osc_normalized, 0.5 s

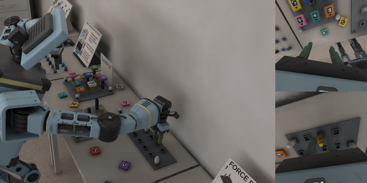R 661 -341 49, 0 0 -100, -1 -100 0, 34. L 361 304 208, 0 0 -100, -50 -86 0, 58. Base. Camera -59 -1319 1114, 43 72 -55, 88 -48 6

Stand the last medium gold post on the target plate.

[0.000, 0.001, -0.002, 0.000, 0.000, 0.000, 0.60, 0.000, 0.000, 0.000, 0.000, 0.000, 0.000, -0.06, 0.000, 0.000, 0.000]
